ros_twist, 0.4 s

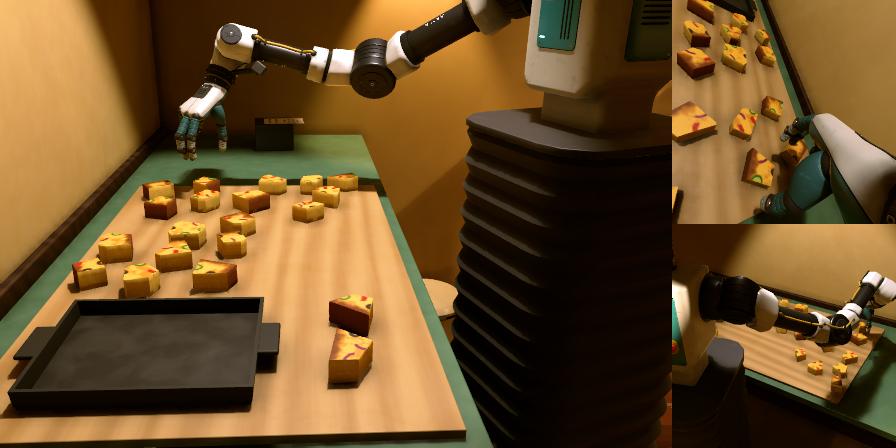R 525 -525 113, 0 0 -100, 86 51 0, 77, tips 15 0 124, 24 90 125, 6 94 125, -10 40 66, -21 39 60. Base. Camera 764 782 439, -36 -86 -36, -92 38 1

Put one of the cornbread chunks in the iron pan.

twist: {linear: {x: 0.011, y: 0.007, z: -0.118}, angular: {x: 0.00, y: -0.01, z: 0.01}}
gripper: {position: 0.063}
thumb: {thumb_x: 0.000, thumb_y: 0.017, thumb_z: 0.000}
index: {index_x: 0.000, index_y: -0.010, index_z: 0.000}
middle: {middle_x: 0.000, middle_y: -0.011, middle_z: 0.000}
ring: {ring_x: 0.000, ring_y: 0.001, ring_z: -0.003}
little: {little_x: 0.001, little_y: 0.000, little_z: -0.003}
cmd_vel: {linear: {x: 0.000, y: 0.000}, angular: {z: 0.000}}
